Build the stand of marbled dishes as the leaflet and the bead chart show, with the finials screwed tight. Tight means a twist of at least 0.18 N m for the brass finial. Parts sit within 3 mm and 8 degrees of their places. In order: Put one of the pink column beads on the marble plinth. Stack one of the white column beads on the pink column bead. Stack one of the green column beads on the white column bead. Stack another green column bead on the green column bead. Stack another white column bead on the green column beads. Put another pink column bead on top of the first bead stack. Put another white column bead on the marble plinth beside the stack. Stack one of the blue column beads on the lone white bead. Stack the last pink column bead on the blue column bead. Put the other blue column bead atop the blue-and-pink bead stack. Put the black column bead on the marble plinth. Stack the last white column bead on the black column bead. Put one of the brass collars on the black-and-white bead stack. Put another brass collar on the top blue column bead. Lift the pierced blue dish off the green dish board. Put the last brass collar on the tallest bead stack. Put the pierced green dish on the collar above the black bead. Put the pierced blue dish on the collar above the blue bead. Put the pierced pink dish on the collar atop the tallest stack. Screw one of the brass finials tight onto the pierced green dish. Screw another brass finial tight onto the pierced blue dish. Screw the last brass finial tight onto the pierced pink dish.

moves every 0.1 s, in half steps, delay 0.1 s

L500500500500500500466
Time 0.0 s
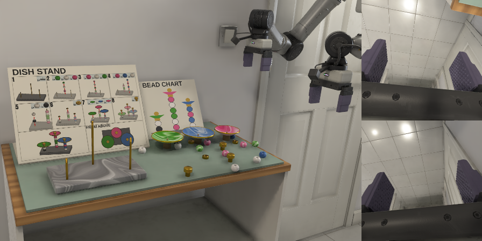C517 R576553611500600500454500589094e623535672 L614564519500600500453500588094e692520497

L508500505
L517502513
L539502525
L563504541
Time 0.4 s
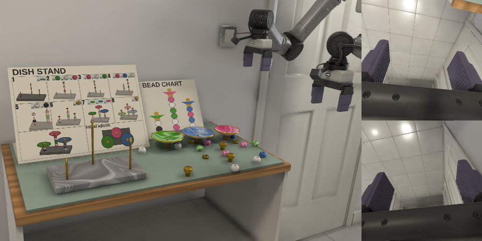C517 R576553611500600500454500589094e623535672 L615564520500600500453500588087e694521497

L584508551
L596512555
L600512558
L602510561
